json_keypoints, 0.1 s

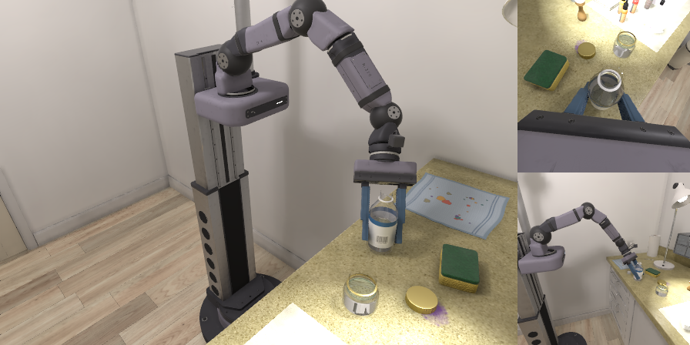R 653 -117 42, 36 -53 -77, -83 -55 -1, 57. Camera 913 -699 553, -65 58 -49, 69 72 -5
{"arm": {"points": [610.2, -53.4, 133.9, 685.5, -95.5, 41.9, 621.0, -138.3, 41.3]}}

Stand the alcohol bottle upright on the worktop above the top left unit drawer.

{"arm": {"points": [610.1, -53.4, 134.3, 681.2, -98.3, 42.3, 625.2, -135.4, 41.7]}}
